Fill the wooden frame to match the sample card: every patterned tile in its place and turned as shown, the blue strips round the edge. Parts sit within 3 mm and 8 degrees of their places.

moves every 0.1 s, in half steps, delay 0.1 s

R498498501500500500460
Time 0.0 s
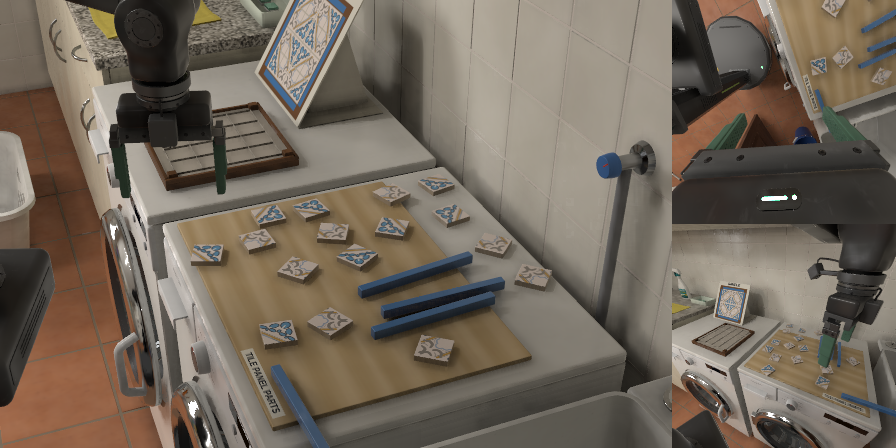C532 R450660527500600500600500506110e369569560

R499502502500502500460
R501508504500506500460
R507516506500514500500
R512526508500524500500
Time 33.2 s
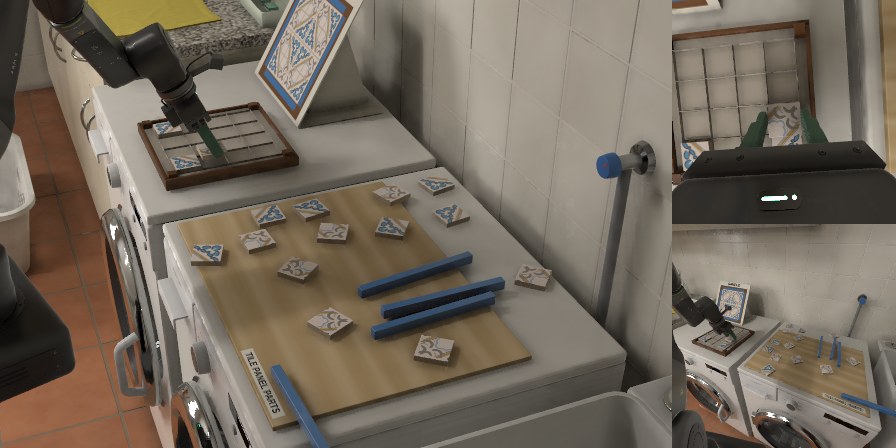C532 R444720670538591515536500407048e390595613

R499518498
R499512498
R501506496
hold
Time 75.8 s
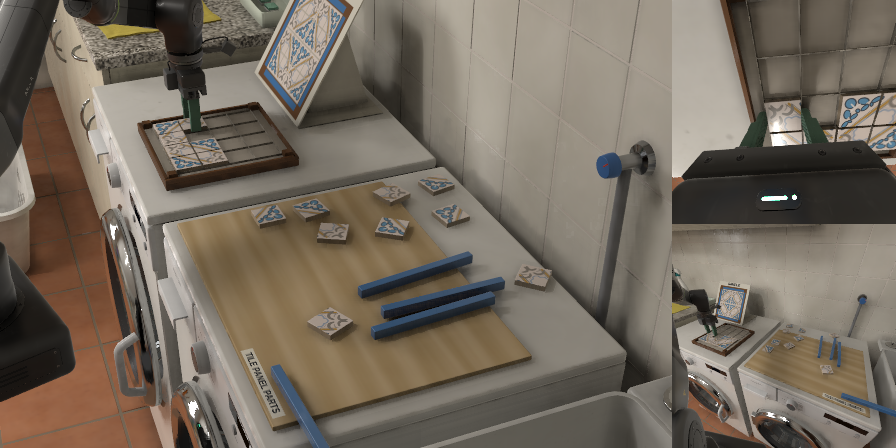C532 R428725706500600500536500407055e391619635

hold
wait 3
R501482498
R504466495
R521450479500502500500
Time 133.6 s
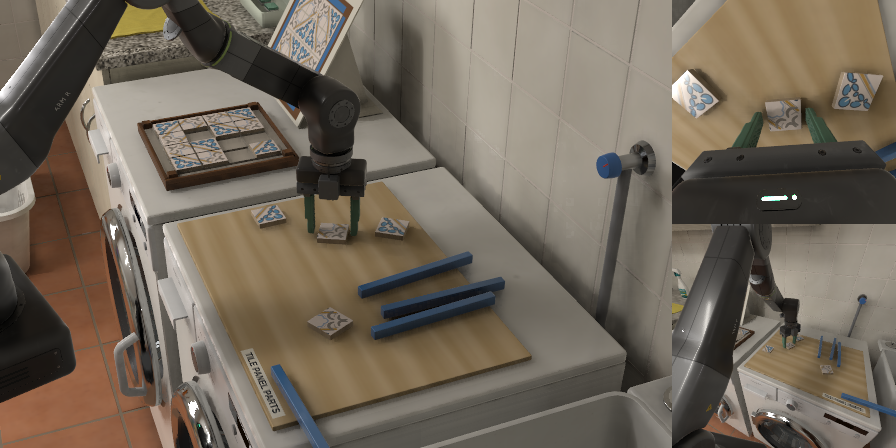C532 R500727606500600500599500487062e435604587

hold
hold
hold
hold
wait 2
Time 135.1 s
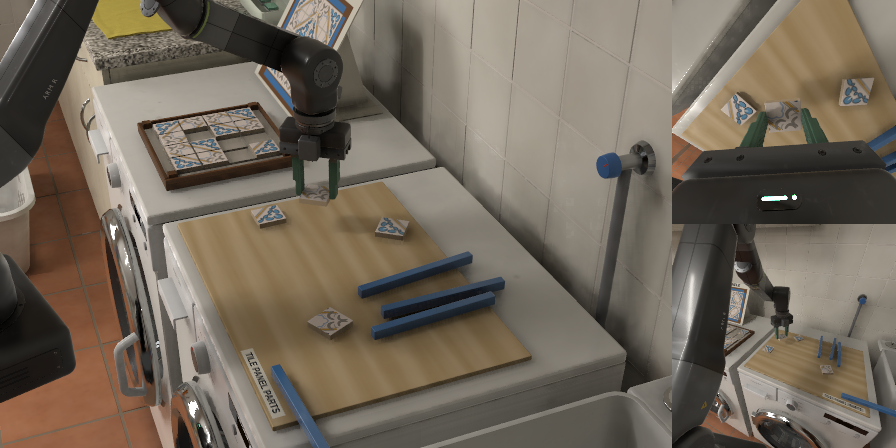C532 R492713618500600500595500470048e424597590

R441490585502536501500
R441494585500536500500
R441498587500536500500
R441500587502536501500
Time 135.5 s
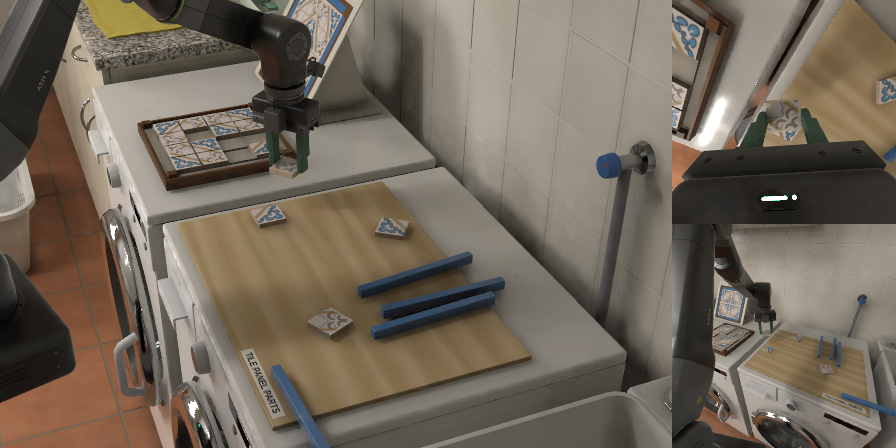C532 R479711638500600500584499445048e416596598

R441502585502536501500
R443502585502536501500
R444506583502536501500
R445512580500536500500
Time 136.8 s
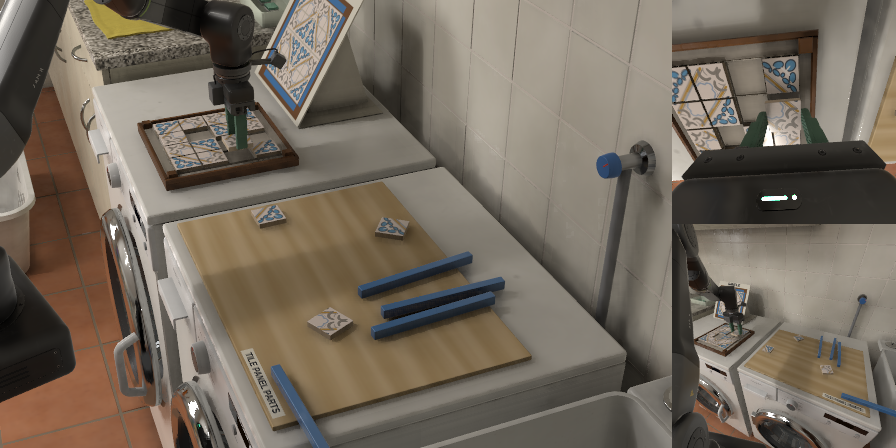C532 R454718674500600500536500407048e404605618

R499502498
R499510498
R501518498
R501524496
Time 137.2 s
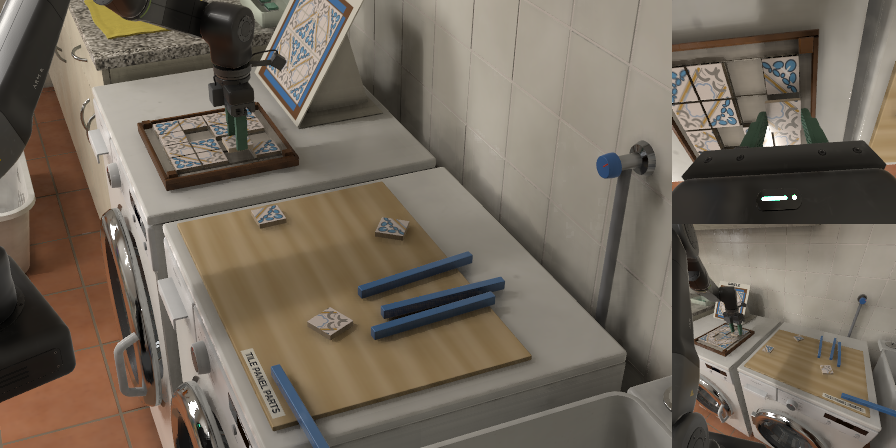C532 R455719674500600500536500407048e405606618

R499522496
R499514498
R499508498
hold
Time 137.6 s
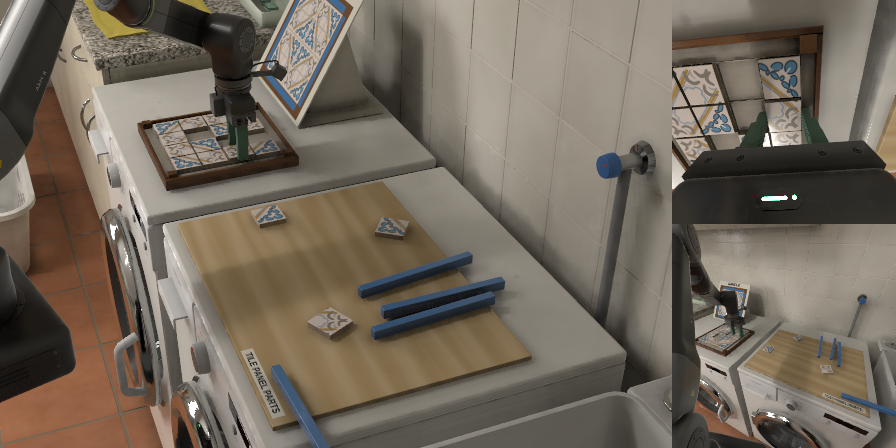C532 R455724674500600500536500407048e406608620

R499500498
hold
hold
R499500498500500500514
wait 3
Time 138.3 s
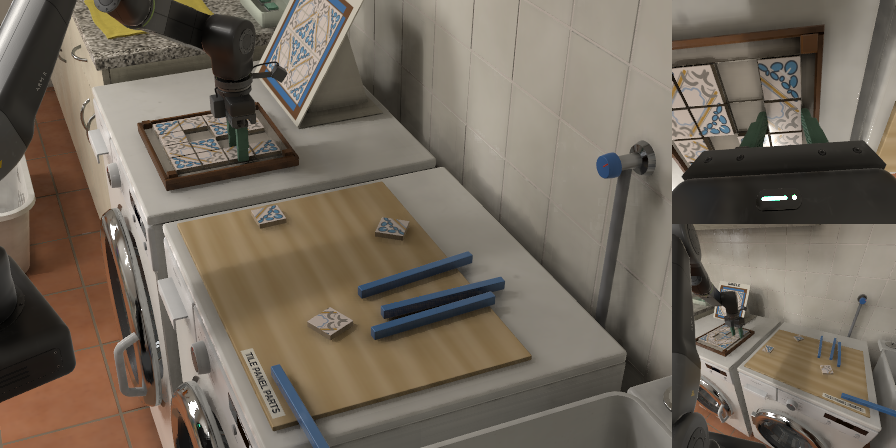C532 R455725674500600500536500407055e406608620

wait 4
R501498498
hold
R501498496
hold
hold
R501498498
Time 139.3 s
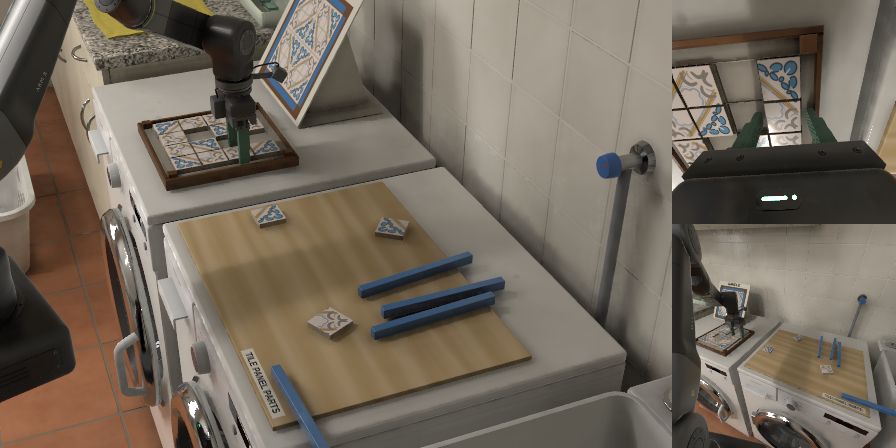C532 R455725674500600500536500407062e406609620

hold
R501496498
R499484498
R500468494
R508452473
R518444447500498500500
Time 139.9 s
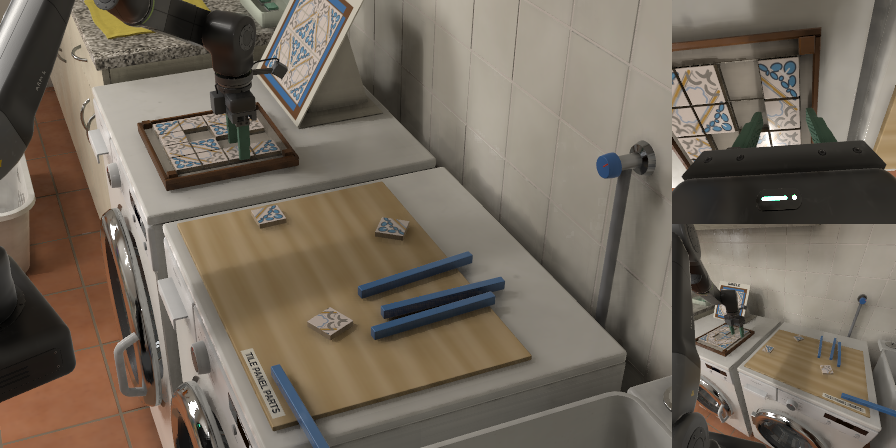C532 R455722674500600500536500407062e405607619

R525454422500494500500
R531470405500492500500
R533482395500492500500
R534488393500490500500
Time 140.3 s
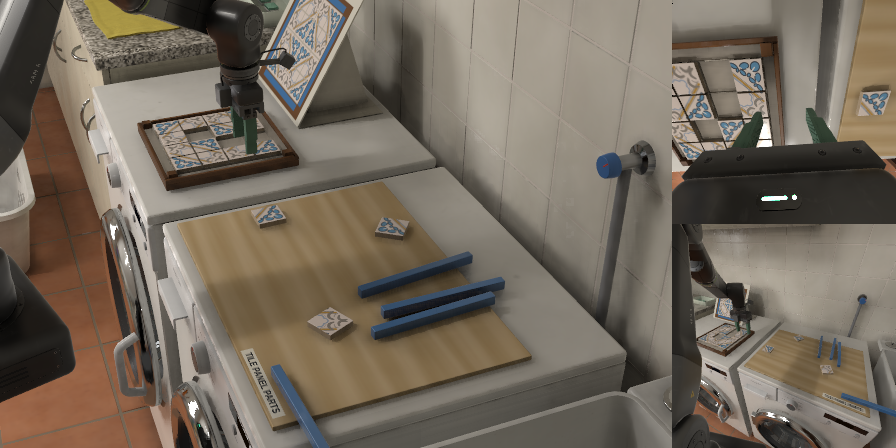C532 R460712658500600500539500408062e406597608

R534494393500490500500
R533498395498490499500
R533498395498490499500
R533498395500490500500
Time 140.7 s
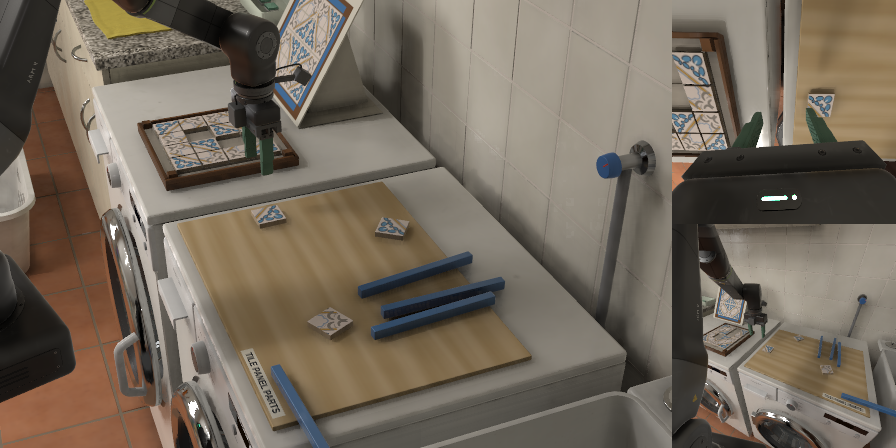C532 R468711635500600500546500411062e410591596

R533498395500490500500
R533500395498490499500
R535498396498490499500
R535498396498490499500
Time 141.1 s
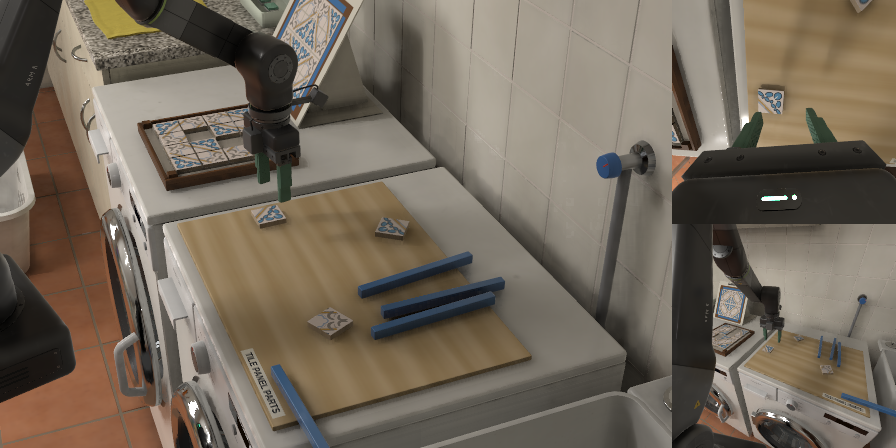C532 R476711612500600501553501415062e415588585

R533500395500490500500
R533500395500492500500
R533498395498492499500
R533498395498490499500
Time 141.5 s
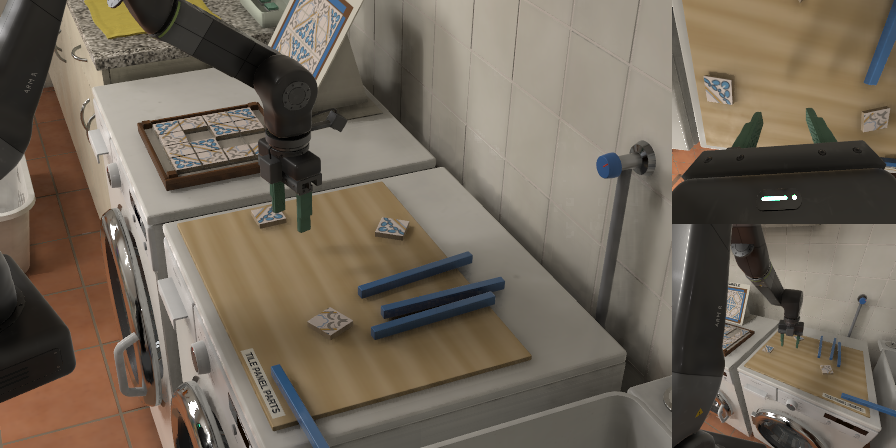C532 R484711588499600501559501419062e420587574

R533500397498490499500
R533504397498490499500
R533508397501490498500
R532512401501490498500
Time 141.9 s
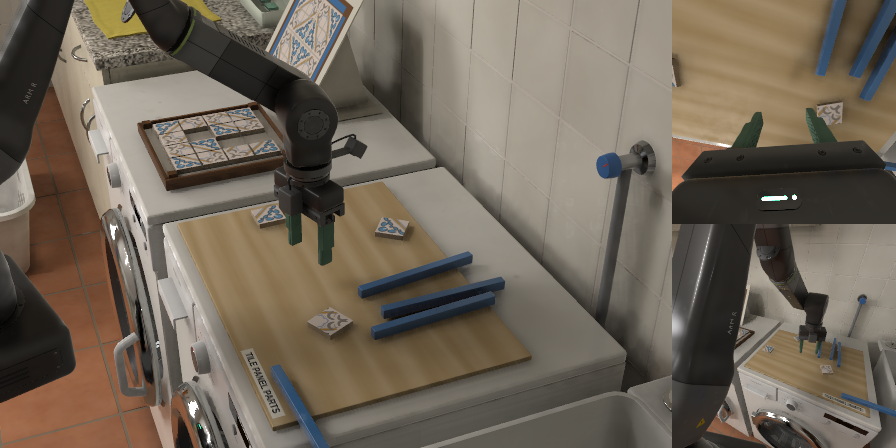C532 R492712565499600500565501424062e426589563

R525518416498492499500
R520526435498492499500
R511524462
R503520484498498499500
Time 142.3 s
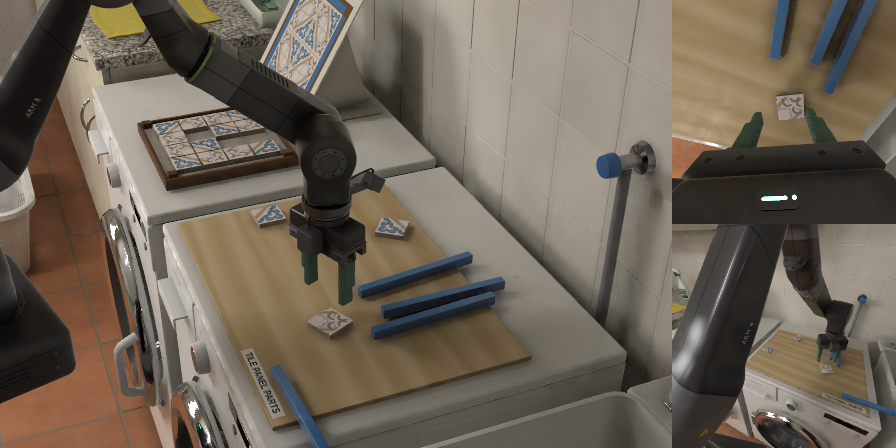C532 R499716547500600501571501429062e433593555

R499508496498498499500
hold
hold
hold
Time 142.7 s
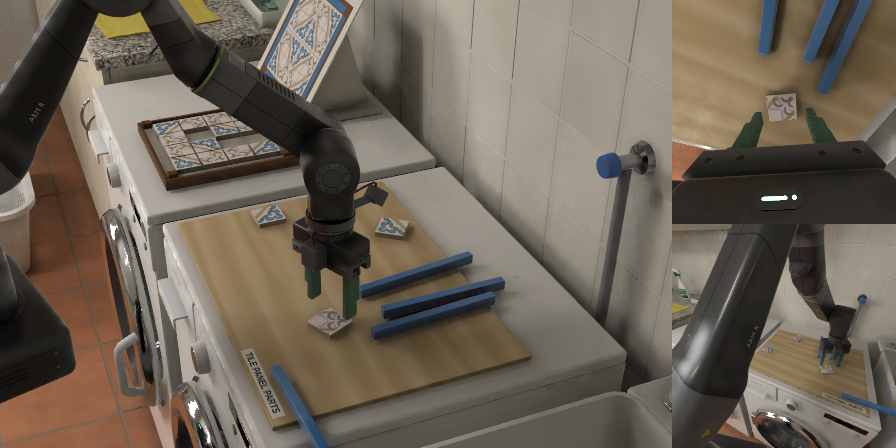C532 R500719544500600500572500430062e435594554

hold
hold
R493500502
R493500504
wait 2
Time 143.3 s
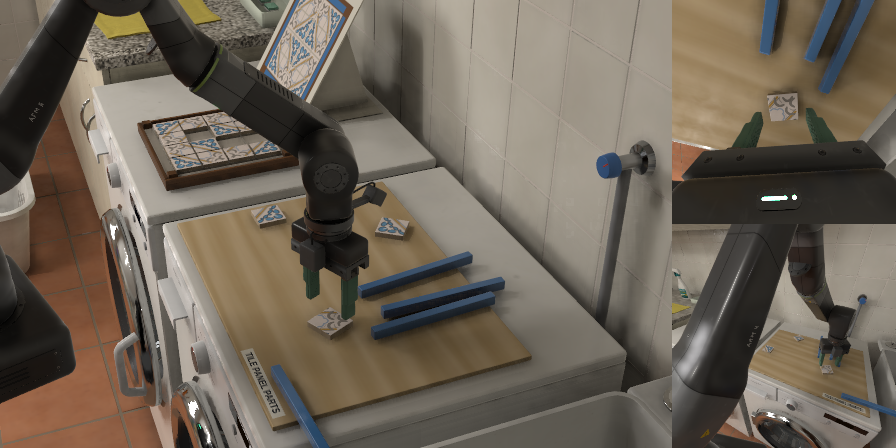C532 R499719545500600500572500430062e435594554

hold
R498508501
R496518501
R496524501
R498526501
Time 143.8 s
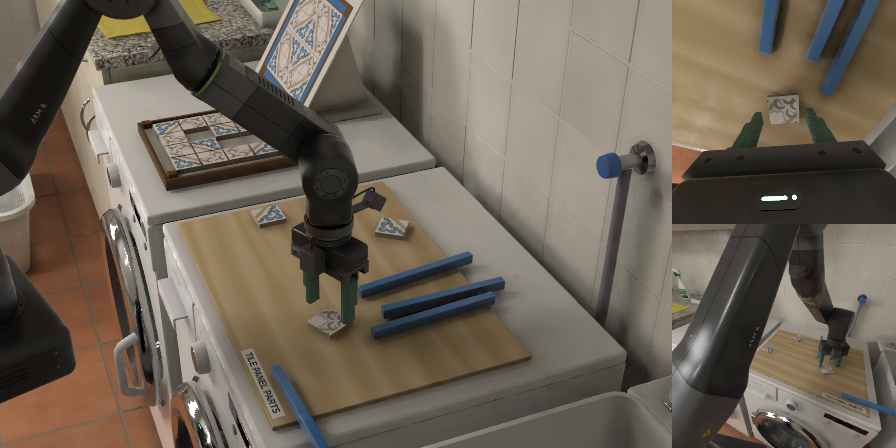C532 R499722545500600500572500430062e436595554

R498522501
R498516499500500500478
R496508499
hold
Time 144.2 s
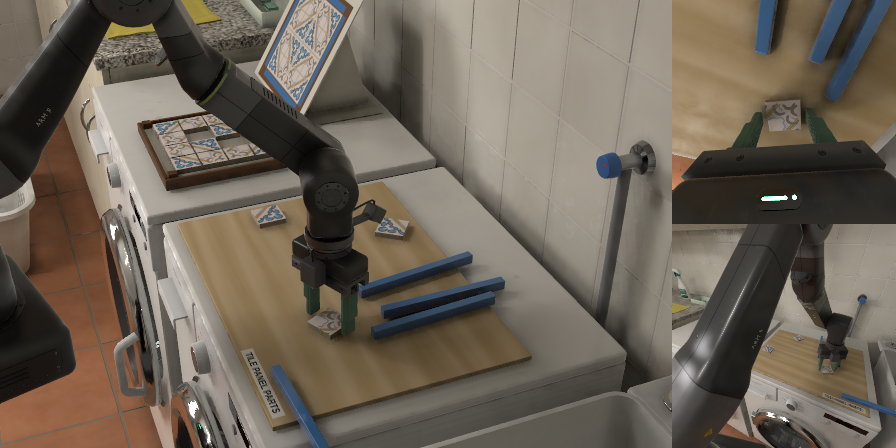C532 R499727545499600500572500430062e439598555

R498500501
hold
hold
R498482501501500498490
R496466505
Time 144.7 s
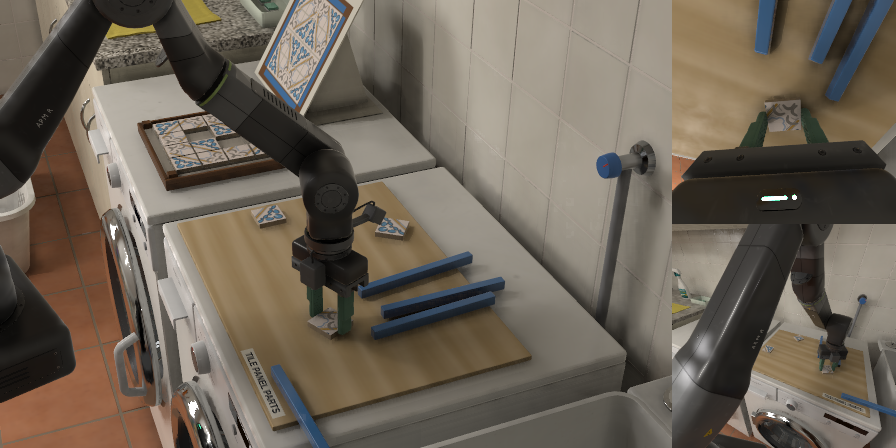C532 R499727545499600500572500430048e439598555

R491446524500496500500
R485438550500492500500
R479446577500488500500
R473462596500484500500
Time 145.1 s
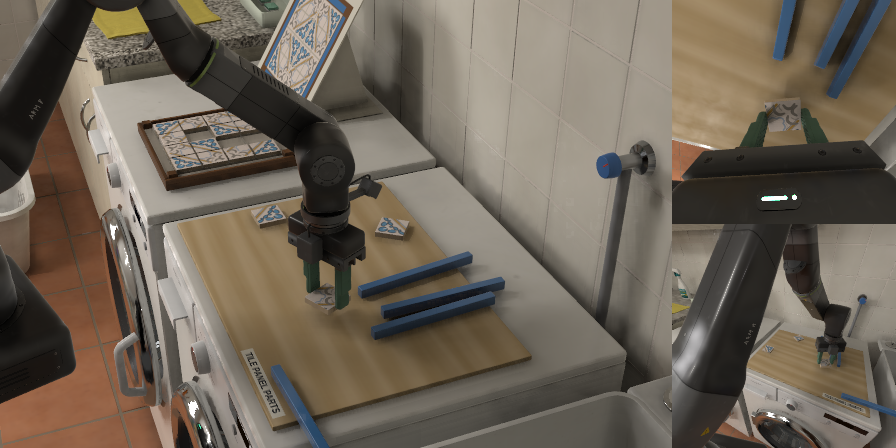C532 R498717550500600500574500432048e432592557

R473478605500480500500
R472486607500476500500
R472492607502476501500
R470496606502476501500
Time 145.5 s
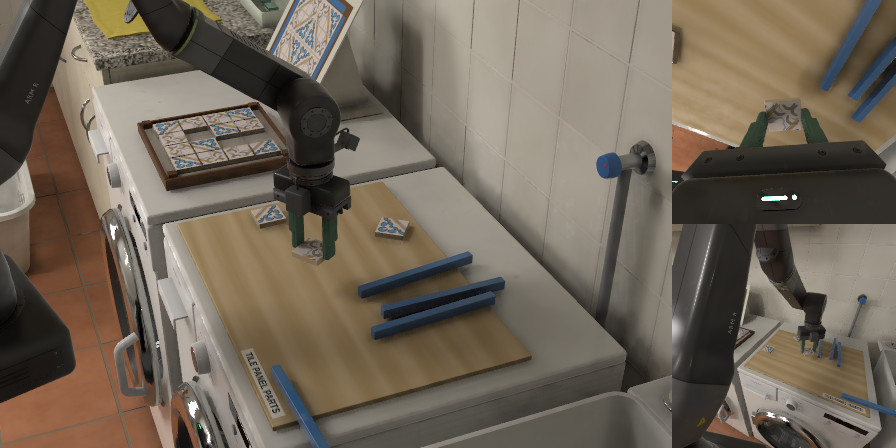C532 R492711573500600499583499444048e425589567

R470498608502476501500
R472498608500476500500
R472498607500474500500
R470498606502474501500
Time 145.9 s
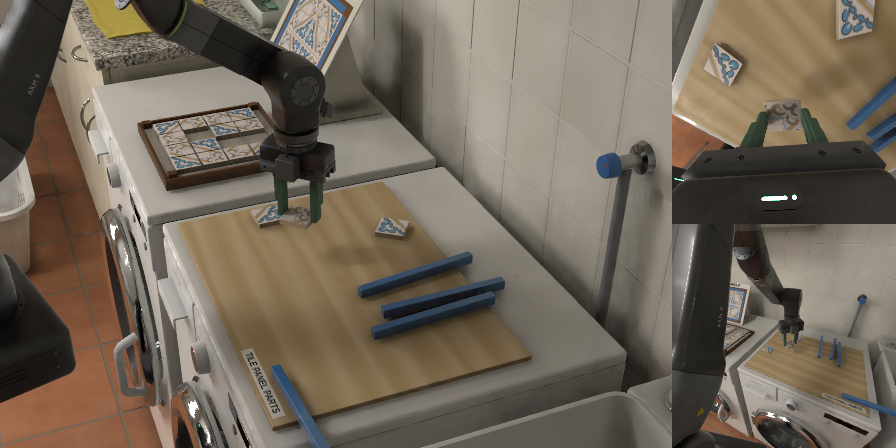C532 R486711597500600499592500461048e421589578

R470498606502476501500
R472498607500476500500
R472498607500476500500
R472498607502476501500
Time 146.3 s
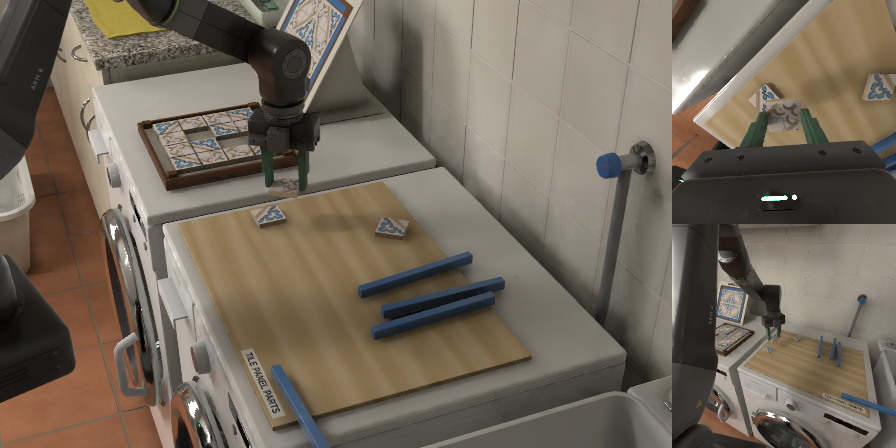C532 R480711621500600499598500479048e417592590

R473500605502476501500
R473498605502476499500
R472498607502476501500
R472498607500476500500
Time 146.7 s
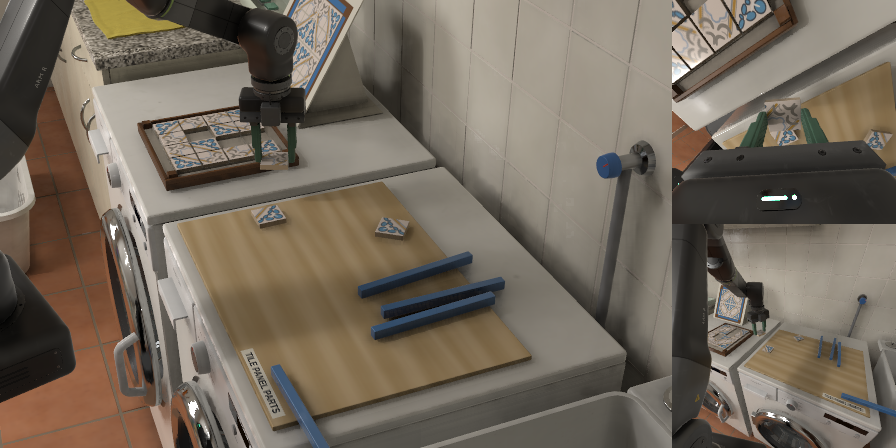C532 R474711645500600500600500498048e413597601

R472502607500474500500
R473502605502474501500
R473506603502476501500
R472510600502478499500
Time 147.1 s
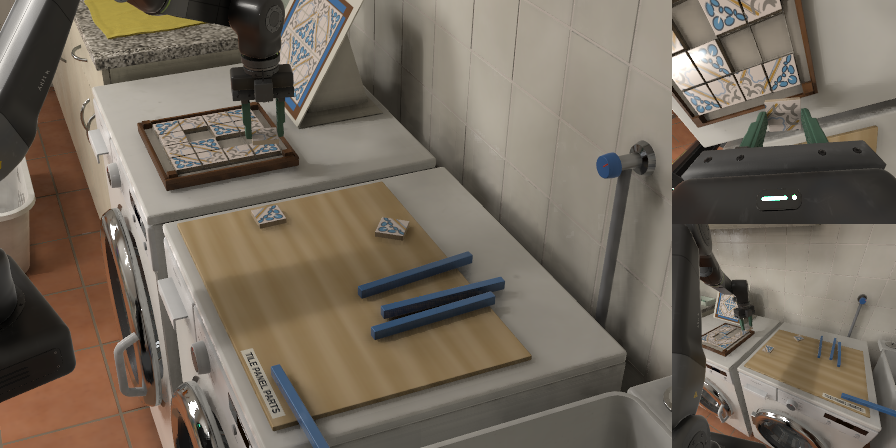C532 R468711669500600499598500517048e410605614

R476518587502480499500
R482522566502482501500
R490522539500486500500
R495518517500492500500
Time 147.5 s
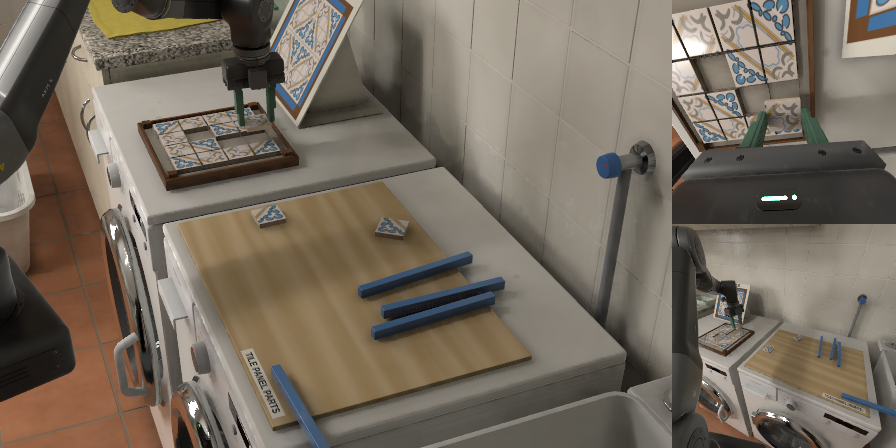C532 R462715688500600500595500533048e408616625

R497510503
hold
hold
hold
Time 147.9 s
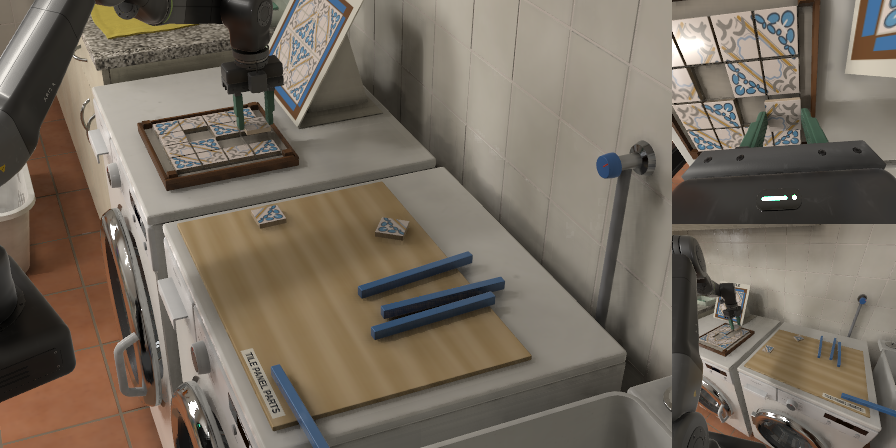C532 R462718691500600500593500536048e408619627

hold
hold
R504498495
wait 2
R499496498
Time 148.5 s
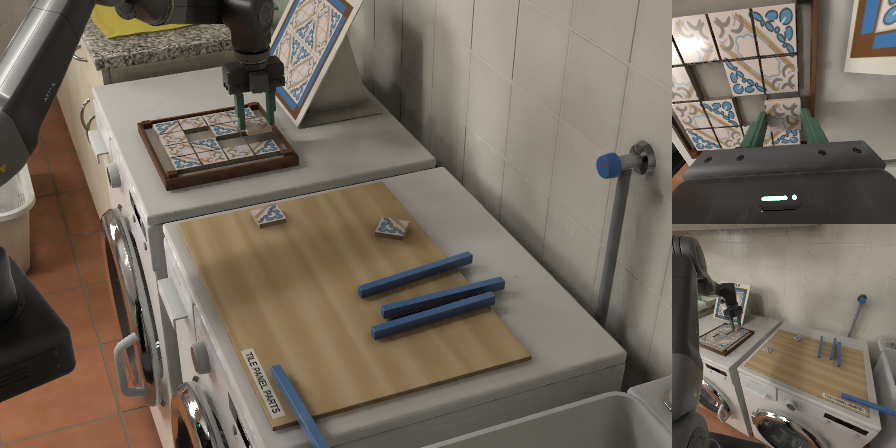C532 R462718690500600500593500536048e409619627

hold
hold
R499504498
R499514498
R499520498
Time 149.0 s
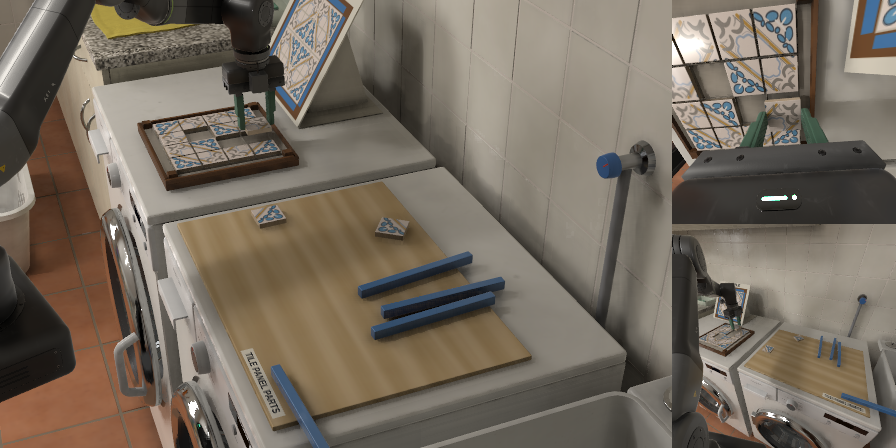C532 R462719690500600500593500536048e409619627

R501522498
R501520498
R499514496
R499506496
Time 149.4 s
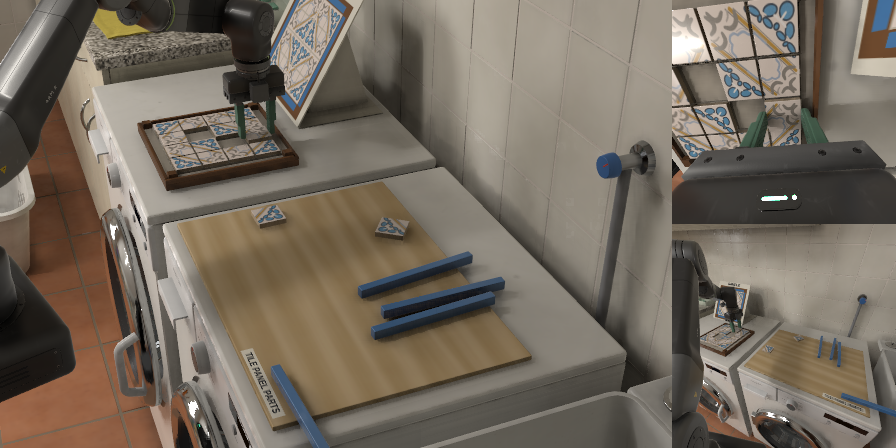C532 R462724691500600500593500536048e409621628

hold
hold
R501498498500500500514
hold
hold
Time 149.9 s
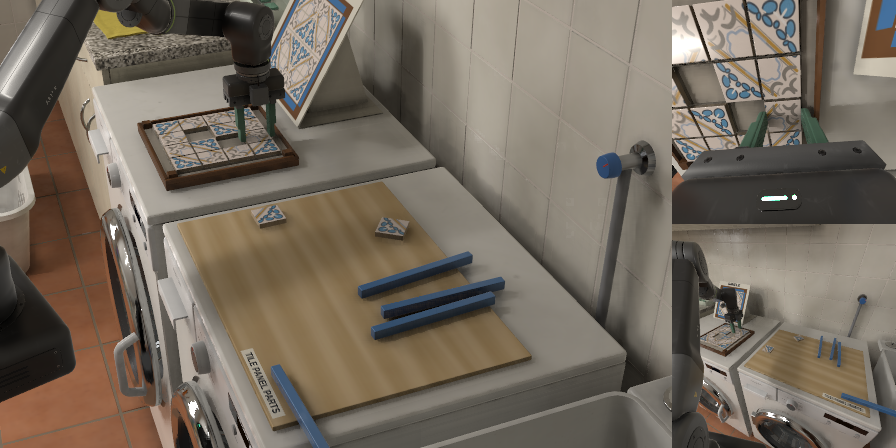C532 R462725690500600500593500536048e410622628

hold
R499498498
hold
hold
R499484498
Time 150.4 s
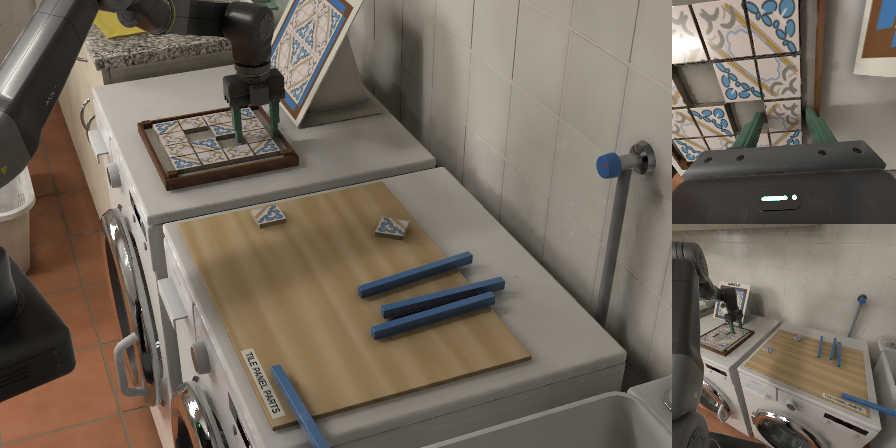C532 R462725690500600500593500536062e410622628

R502470494
R512454481502502501500
R525448464500504500500
R543454442500510500500
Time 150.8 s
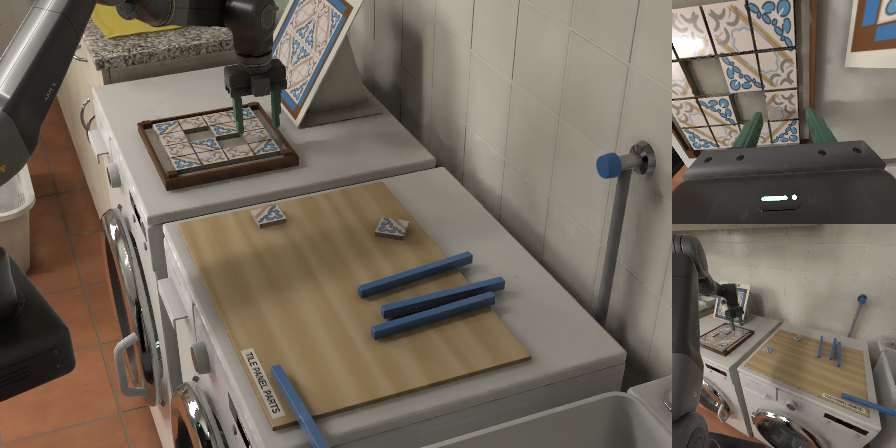C532 R464718688500600500594500535062e409618626

R556468425500514500500
R562480418500516500500
R560488418500518500500
R560492418500520500500
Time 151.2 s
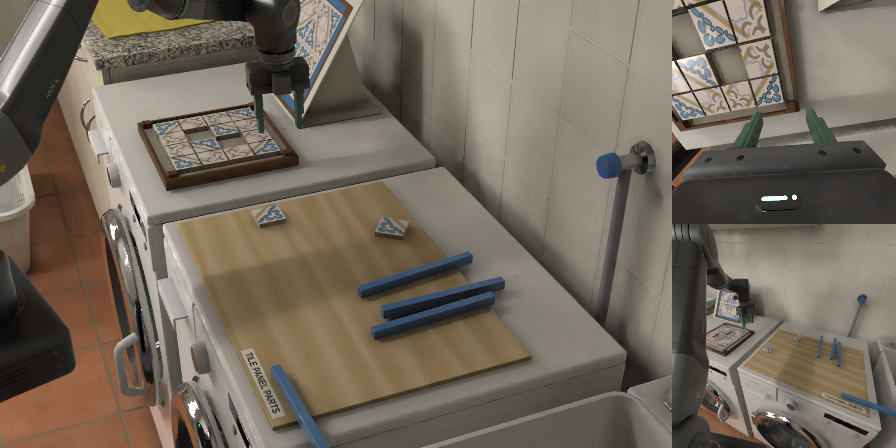C532 R477712672500600500597500525062e415611617

R563494416500518500500
R563498416498518499500
R563498416498518499500
R562498418500518500500
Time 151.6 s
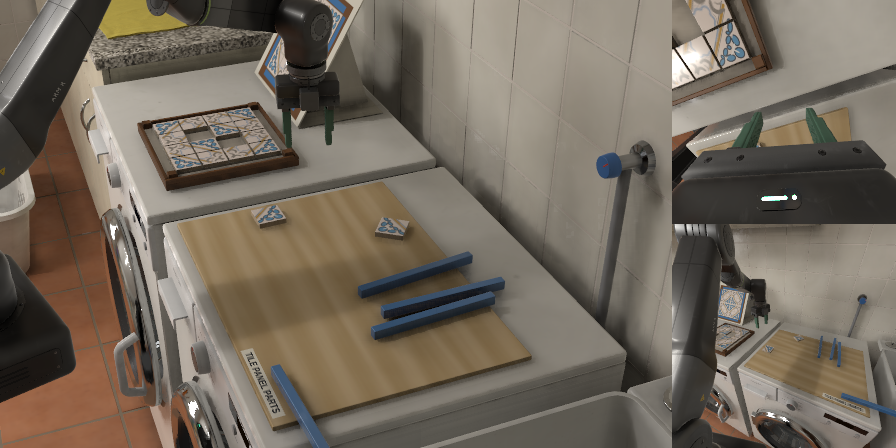C532 R491711654500600500599500510062e422609608

R561498416500518500500
R561500416501518498500
R562500418501518498500
R562502418500518500500
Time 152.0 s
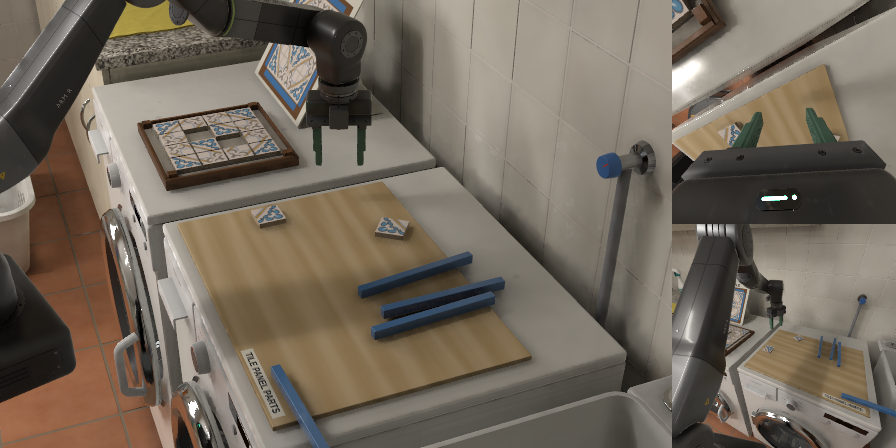C532 R505711636500600501600500496062e430609600

R562504418498518499500
R560508420498518499500
R556514425500518500500
R546522437500518500500
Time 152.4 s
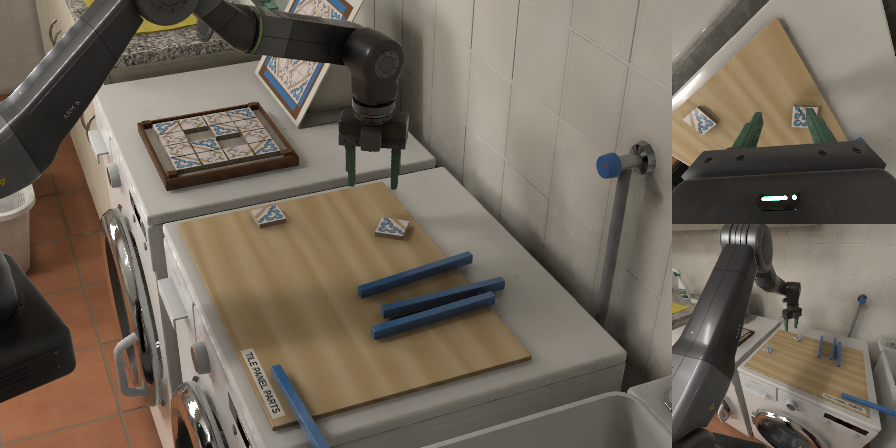C532 R519713618500600500598500482062e439612592

R535524452501516498500
R519522472501512498500
R506518487498506499500
R501510498498502499500
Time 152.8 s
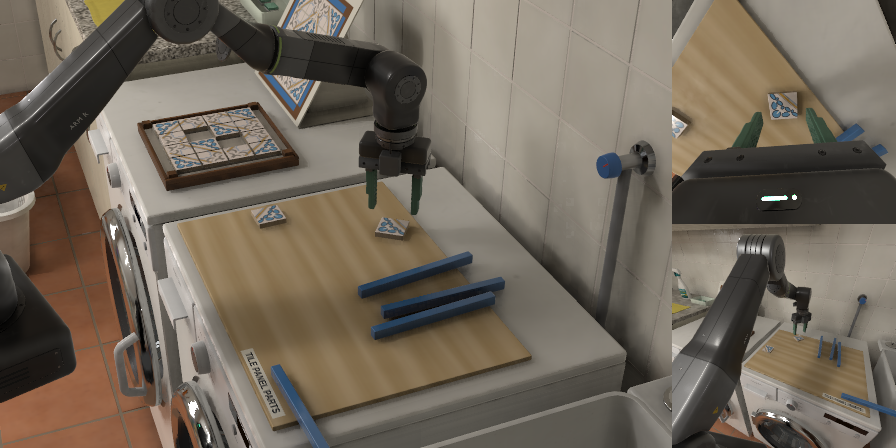C532 R526718609500600501596500472062e446617587

hold
hold
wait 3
R496498501
R495498503
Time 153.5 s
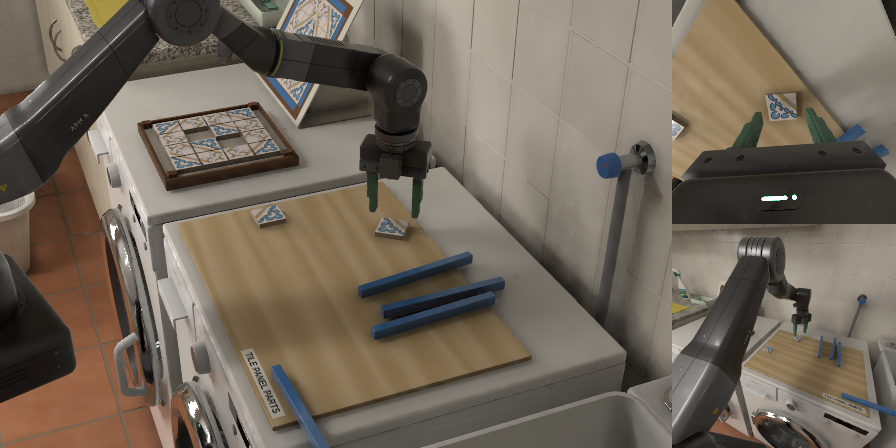C532 R526719609500600500596500472062e446618587

hold
hold
hold
R496508499
R494518498
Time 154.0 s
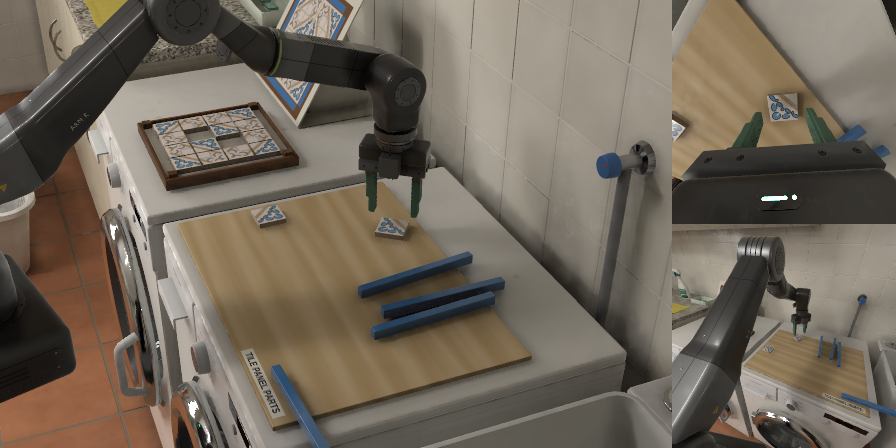C532 R526719610500600500596500472062e446618587

R496526499
R498526501
R498520501
R498514499500500500478
